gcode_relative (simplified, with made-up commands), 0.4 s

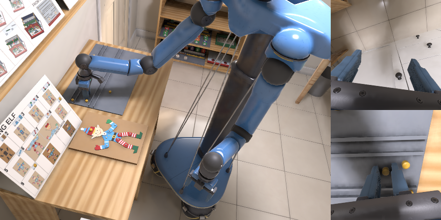R 565 -445 21, 0 0 -100, 61 79 0, 25. L 408 303 27, 3 1 -100, -26 97 0, 94. Base. Camera 964 578 1120, -47 -49 -74, -80 58 13

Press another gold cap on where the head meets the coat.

T1 G91 G1 X0.0 Y0.0 Z0.0 A0.0 B0.0 C0.0 S0.0
